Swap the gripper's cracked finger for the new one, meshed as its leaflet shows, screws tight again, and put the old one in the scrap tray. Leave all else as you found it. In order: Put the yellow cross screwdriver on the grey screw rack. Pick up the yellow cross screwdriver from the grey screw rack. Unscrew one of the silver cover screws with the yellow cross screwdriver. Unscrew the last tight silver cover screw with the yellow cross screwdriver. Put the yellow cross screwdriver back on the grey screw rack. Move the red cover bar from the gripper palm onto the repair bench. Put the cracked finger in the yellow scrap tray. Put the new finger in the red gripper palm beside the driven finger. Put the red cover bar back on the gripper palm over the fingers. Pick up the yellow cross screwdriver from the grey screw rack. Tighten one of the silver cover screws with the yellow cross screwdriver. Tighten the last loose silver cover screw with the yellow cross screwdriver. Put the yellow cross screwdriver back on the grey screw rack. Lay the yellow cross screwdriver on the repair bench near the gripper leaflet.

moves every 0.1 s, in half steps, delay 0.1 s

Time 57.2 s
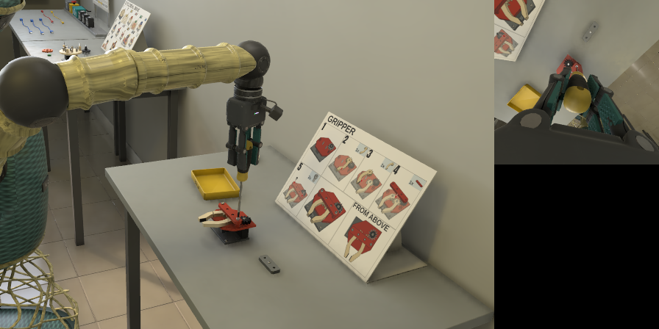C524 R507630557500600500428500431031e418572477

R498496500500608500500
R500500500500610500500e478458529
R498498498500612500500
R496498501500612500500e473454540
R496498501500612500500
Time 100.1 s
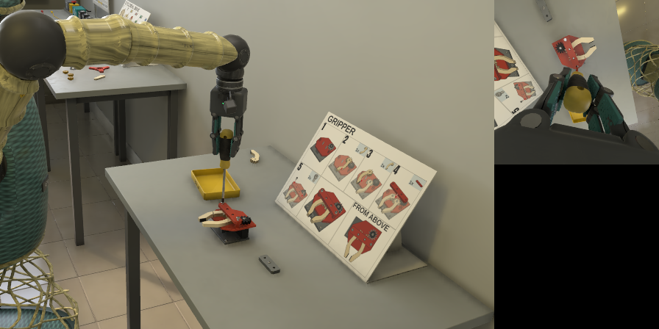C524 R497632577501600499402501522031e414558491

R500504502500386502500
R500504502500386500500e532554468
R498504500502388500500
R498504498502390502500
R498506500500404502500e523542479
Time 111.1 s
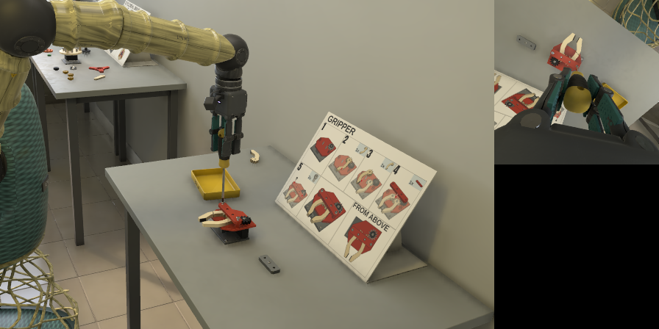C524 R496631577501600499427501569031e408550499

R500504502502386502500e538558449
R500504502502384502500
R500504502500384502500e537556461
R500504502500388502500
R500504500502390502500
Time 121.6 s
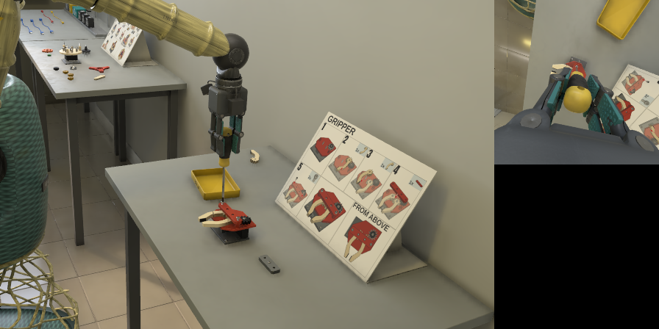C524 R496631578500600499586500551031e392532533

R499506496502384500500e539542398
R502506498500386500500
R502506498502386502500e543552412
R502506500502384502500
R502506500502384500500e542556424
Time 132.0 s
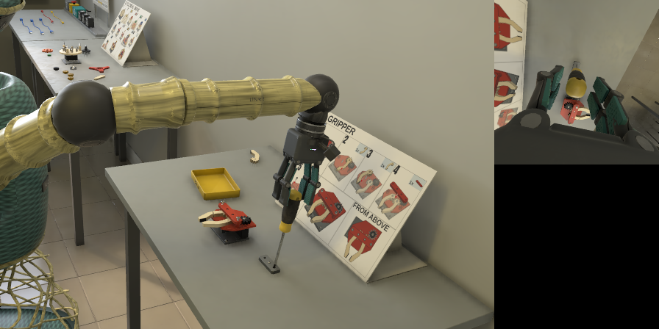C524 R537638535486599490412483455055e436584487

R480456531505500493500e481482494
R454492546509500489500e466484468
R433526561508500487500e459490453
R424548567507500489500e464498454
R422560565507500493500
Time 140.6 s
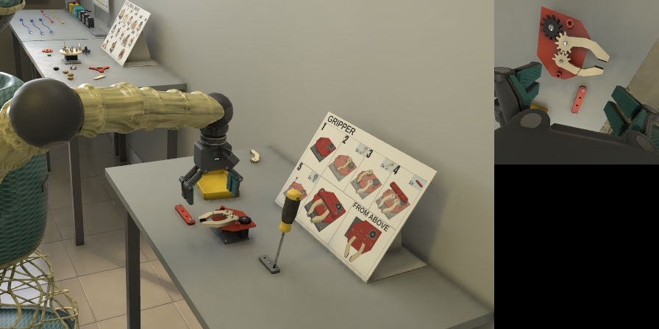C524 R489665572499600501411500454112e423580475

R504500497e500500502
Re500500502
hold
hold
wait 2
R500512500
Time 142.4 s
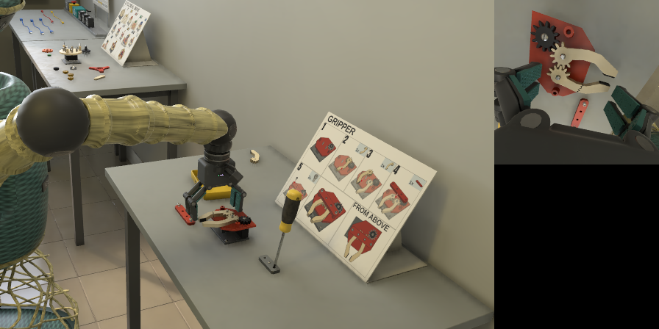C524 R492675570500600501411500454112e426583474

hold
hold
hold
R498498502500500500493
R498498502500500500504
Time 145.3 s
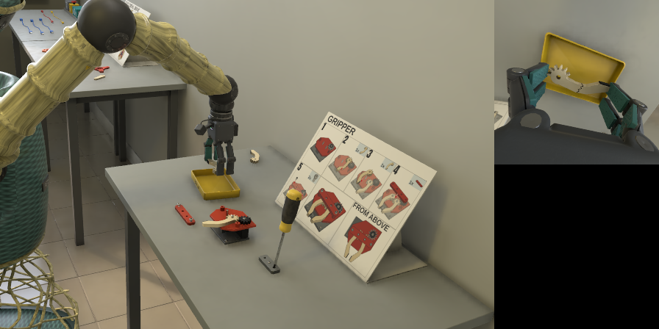C524 R491671636501600499465501594097e432556548

hold
hold
hold
hold
hold
R499514496
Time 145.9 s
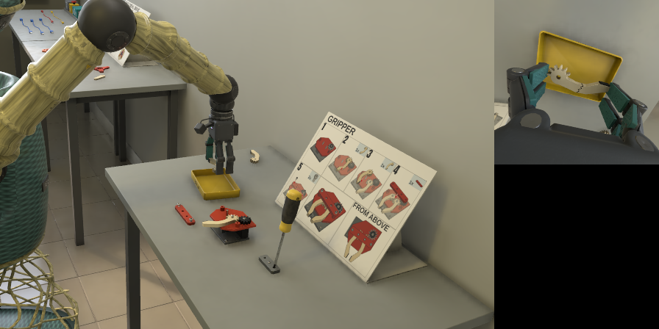C524 R491671637500600500467500594097e432556549

R499530492
R499544492
R501548494
R502546498
R500538500e515516506
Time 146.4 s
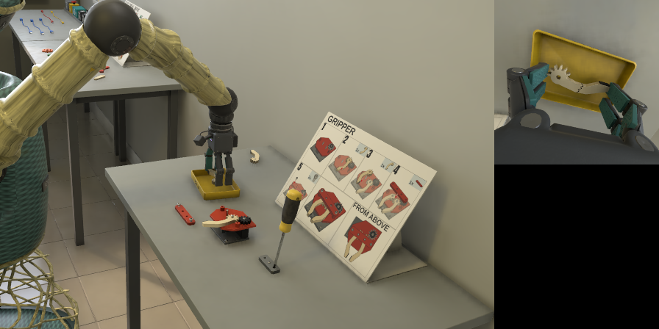C524 R491681635500600500467500594097e435558550

R498524500
R498512500
R500506500
hold
R500500500
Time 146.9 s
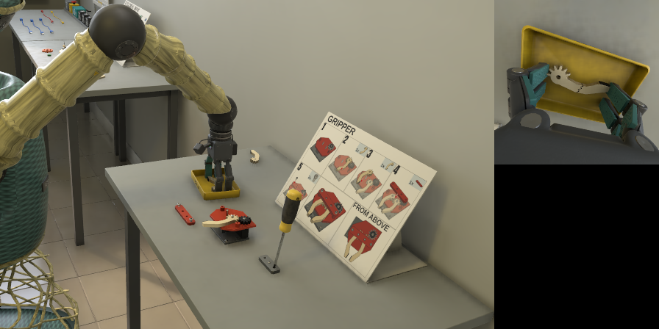C524 R491686635500600500467500594097e437561552

hold
hold
R500500500500500500515
hold
hold
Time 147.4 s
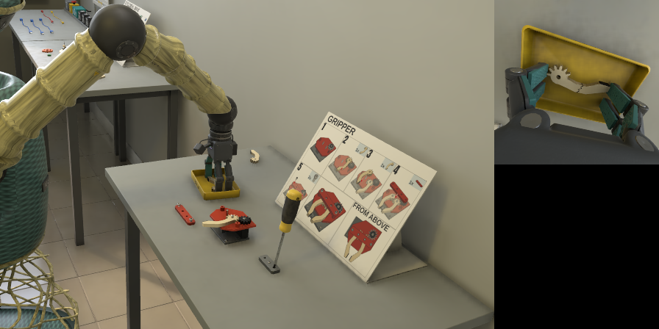C524 R491686635500600500467500594105e437561552

hold
hold
hold
R498480500
R500458502
R503440510500502500500
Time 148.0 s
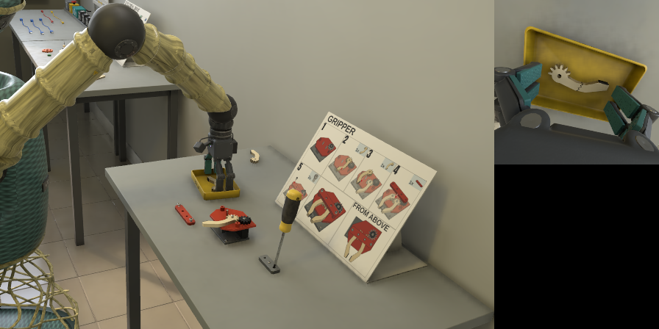C524 R491684635500600500467500594112e436560551

R511436525500504500500e488488504
R529458553500506500500e506508533
R543486579500510500500e523526568
R551504596500512500500e530540587
R556504602500512500500e528548593
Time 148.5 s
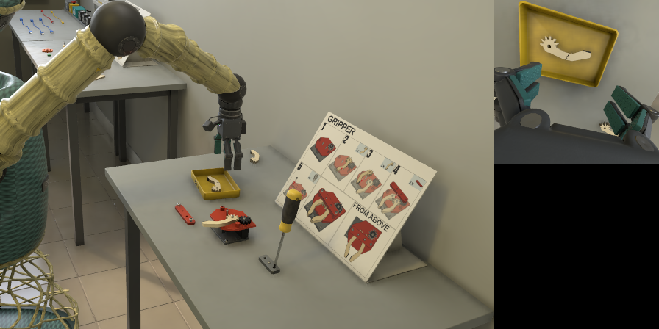C524 R498673649500600500473500596112e436560558

R556504602500512500500e527554595
R554506602500512498500e525558596
R554508604500512498500e523564596
R554506606502512498500e519572598
R554506602502512498500e515578597
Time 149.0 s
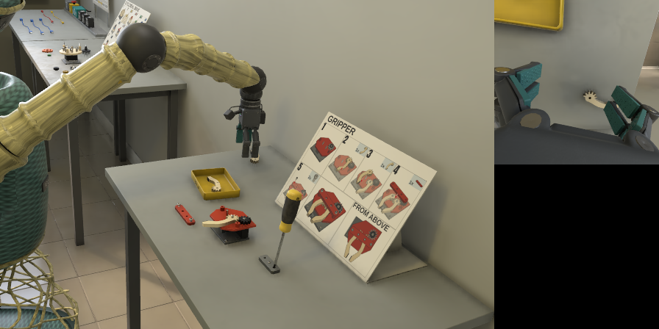C524 R513674676499600499484501599112e443576584

R549506592502512498500e512580591
R537504570502510498500e507566572
R524504545e502546548
R513502521e501522522
Re501504506
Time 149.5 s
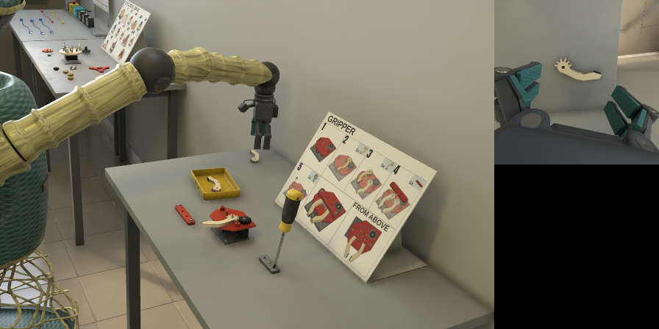C524 R523675695499600500492500600112e446595605

R500500500
hold
hold
R500500498500502500500
hold
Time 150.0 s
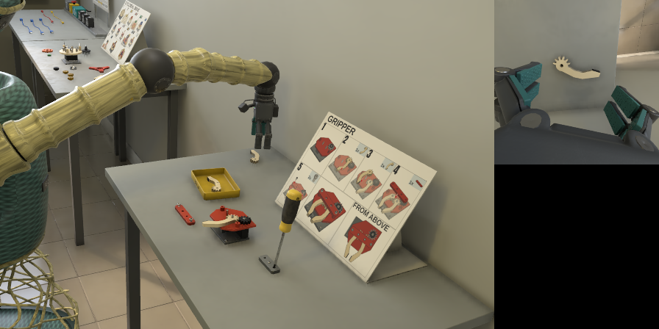C524 R524675696500600500492500600112e446595606

hold
hold
R498516498
R497532494500498500500
R497546492
R495550495e516518486
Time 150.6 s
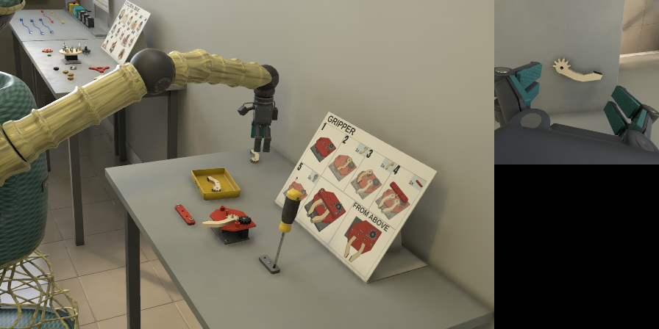C524 R523678695500600500492500600112e447596605

R496540497e518520484
R500524498e515516488
R500510500e507510495
Re502504498
hold
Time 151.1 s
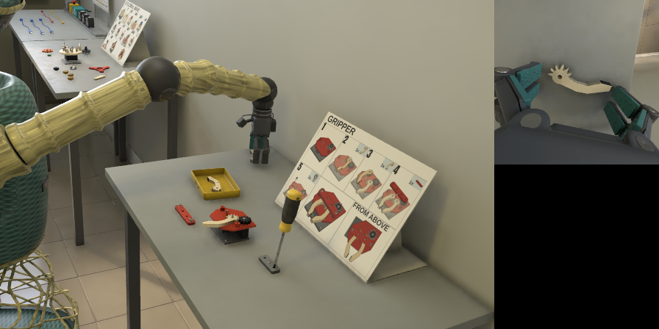C524 R523687694500600500492500600112e450600603

hold
hold
hold
R500500500500500500460
R500500500500500500460
R500500500500500500460
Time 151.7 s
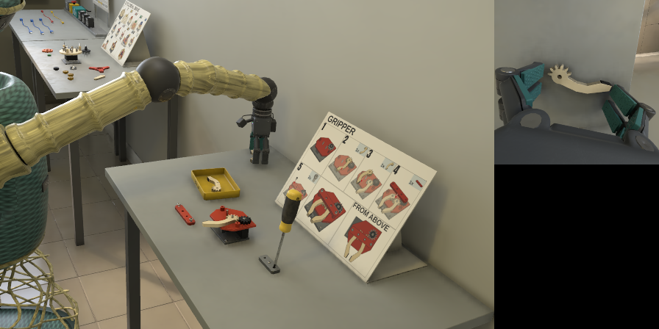C524 R523687694500600500492500600098e450600603

R500500500500500498490
R500500500500500498490
R500500498500500500490
hold
R500500500
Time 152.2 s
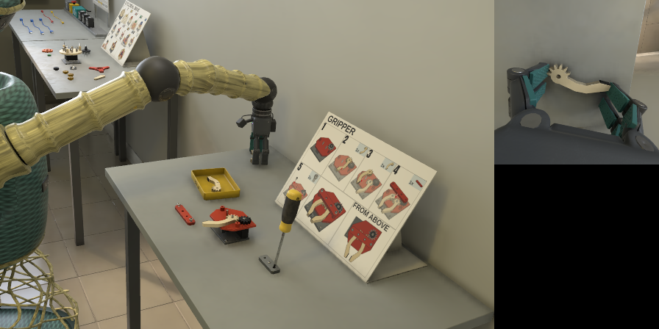C524 R523687694501600500492500600096e450600603

hold
hold
hold
R500478498500498500500
R497458492500496500500
R490444467500486500500
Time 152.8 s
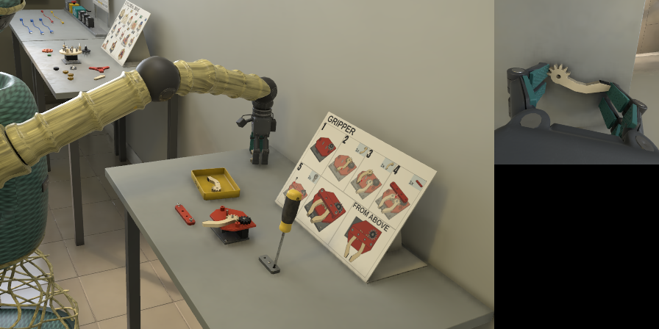C524 R523686694500600500491500600096e450599602

R482446438498472500500
R478454408500460500500e503432401
R471466391500450502500e506438378
R468474381498446502500e503446372
R468478381498446502500e499456373
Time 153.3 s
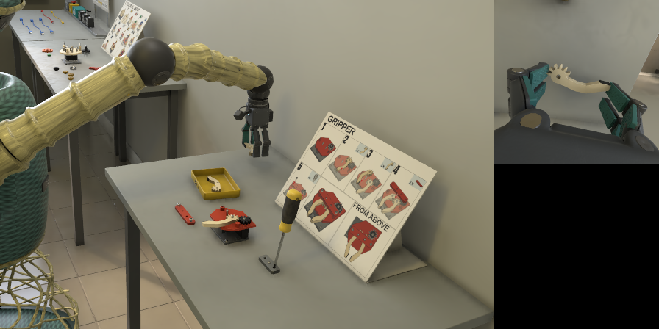C524 R518673675502600500463500593096e449583582

R470480381498446502500e497464373
R472480377498446502500e493472372
R472482377498446502500e491480370
R470484377498446502500e487488371
R470486377498446502500e483496371
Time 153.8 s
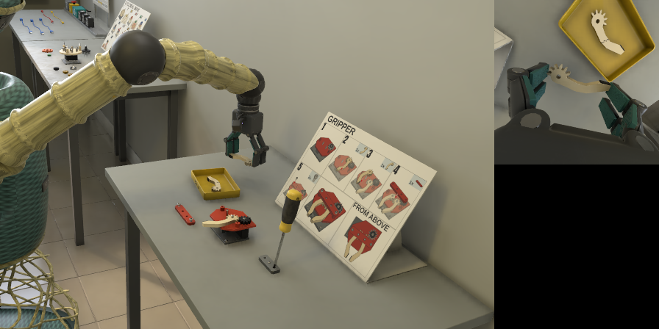C524 R510668643502600501422501563096e447573546

R468490377498446502500e479502372
R470492379498446502500e475508374
R470492379498444502500e471514375
R468494379498444502500e467522375
R468496379498446502500e462526378
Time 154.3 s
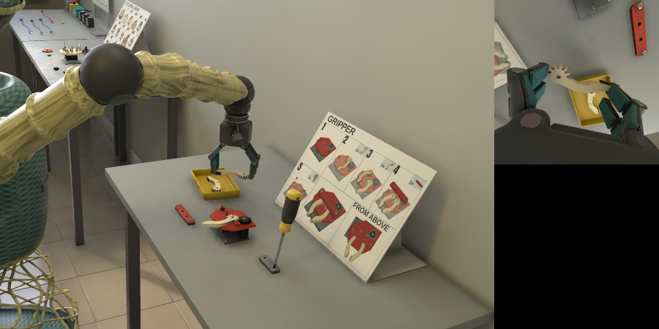C524 R502665610501600501401501516096e441573511

R470496379498446502500e458530380
R470496381498446502500e455534385
R473500389498450500500e454536397
R477506404498458500500e458536415
R484518440498474502500
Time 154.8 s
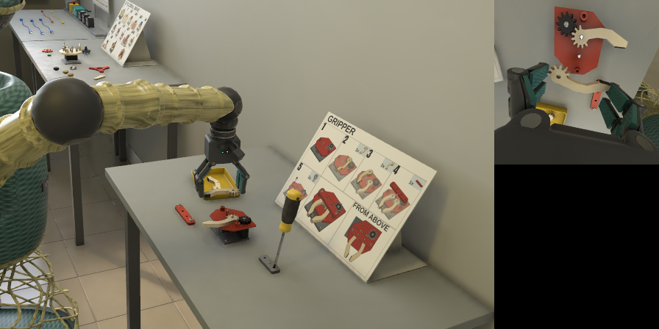C524 R494664578501600501406501466096e429582479

R491528475498488502500
R497520494
hold
hold
hold
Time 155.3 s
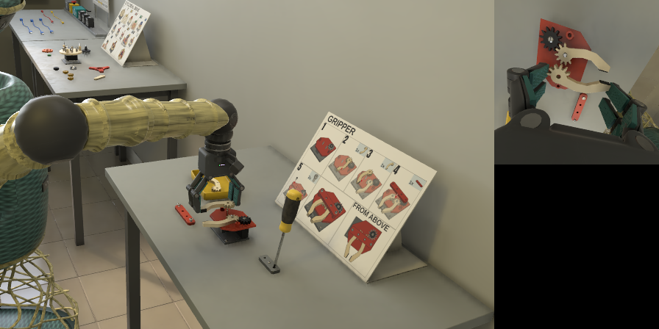C524 R491668570500600500411500454096e426586472

hold
R500500502
hold
hold
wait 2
R499504504
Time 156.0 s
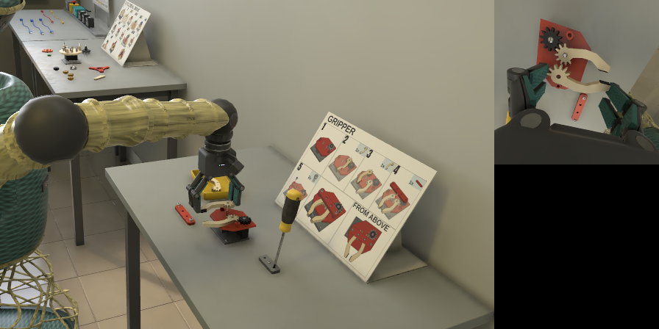C524 R492668570500600500411500454096e426586472

R499508506500502500500
R499510504
R500508500500502498500
R500506500
R500504500
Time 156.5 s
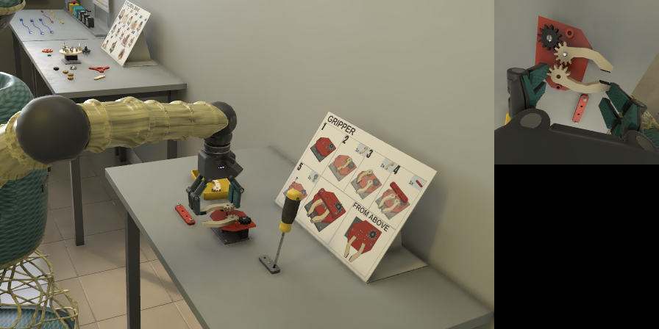C524 R492670570501600500410501456096e426586472

R500506500
hold
R498504502
R498504502
R500506502
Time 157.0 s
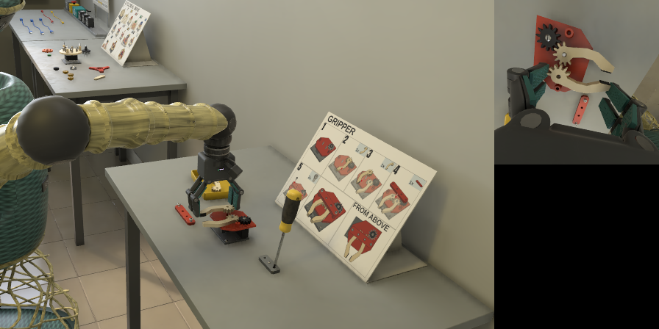C524 R491671570501600500410501456096e427586472

R500506502
R500506502
R500508502
R500508502
R500508502
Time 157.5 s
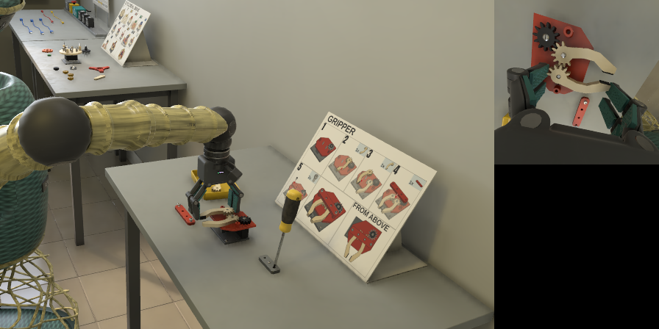C524 R491673570501600500410501456096e427587473

R500506502
R500506502
R500504502e506508499
hold
hold
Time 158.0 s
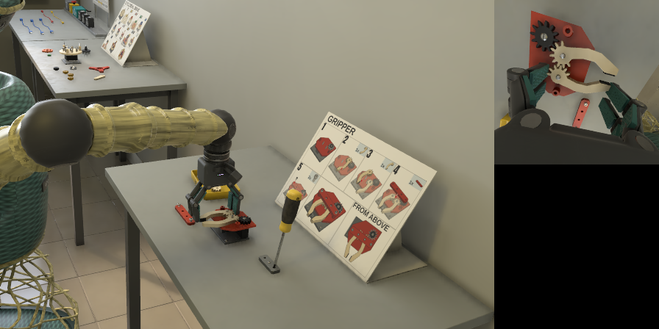C524 R491675570501600500410500456096e428588472

hold
R500502502500500500516
hold
hold
hold
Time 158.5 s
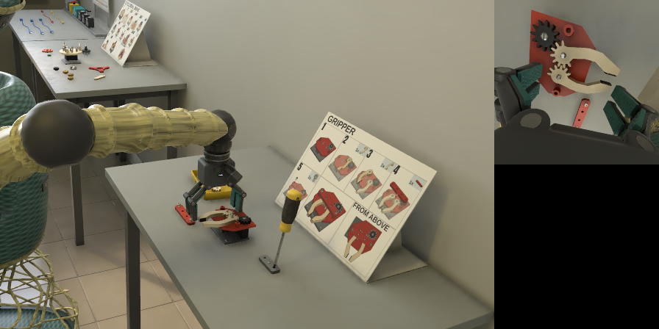C524 R492675570501600500410500456112e428588473

hold
hold
R498482500
R496462503500500500460
R487452510500500500460
R475454522500498500460
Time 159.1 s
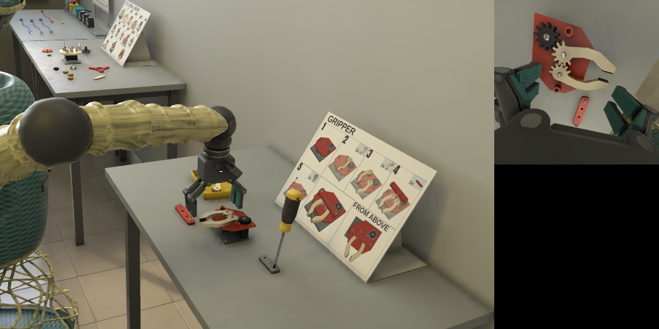C524 R491671570501600500410501456110e427586472

R455474542500498500460e498482514
R437498559500498500471e507484525
R433524561e512486529
R438538553500498502500
R455536538500498502500
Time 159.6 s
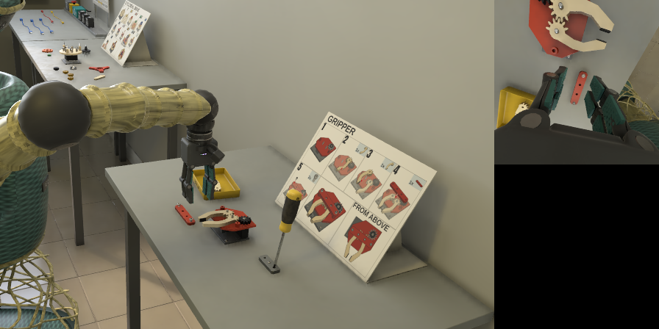C524 R478667582501600500411501455044e427581477

R471524524
R485512512
R495504505
hold
hold
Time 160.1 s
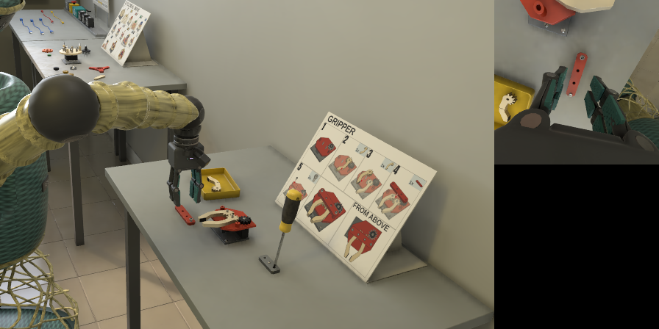C524 R471673588500600500411500454044e429580481

hold
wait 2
R500514500
R500530502
R500542502e516518502
R500546500
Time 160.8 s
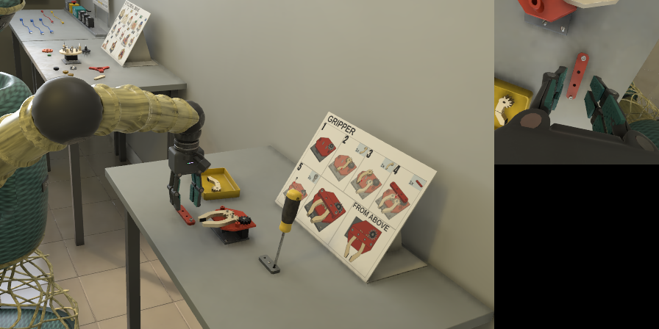C524 R471678588500600500411500454044e430581482

R500536500
R498522500
hold
hold
R500500502
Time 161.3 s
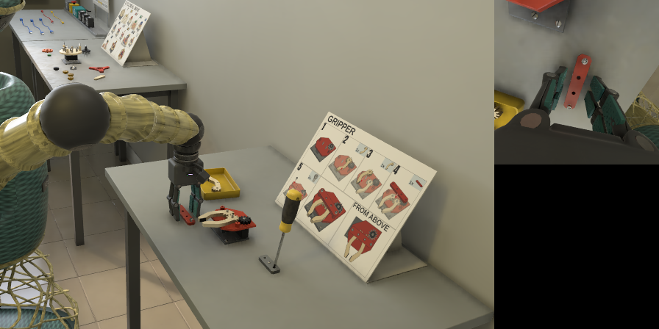C524 R471685588500600500411500454044e433584483

hold
hold
R500500500
R500500500500500500460
R500500500500500500460
R500500500500500500460
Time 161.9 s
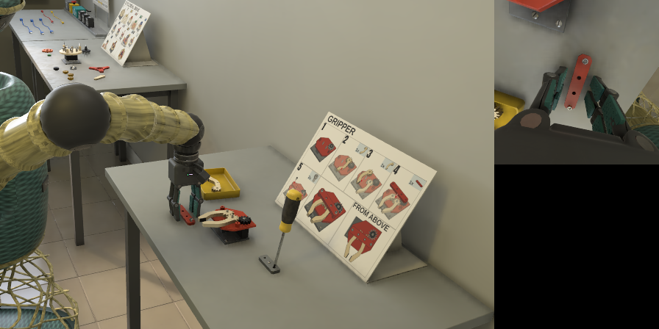C524 R471685588500600500411500454038e433584483

R500500500500500500472
hold
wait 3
R498480502
R498458500
R503434492e476486483
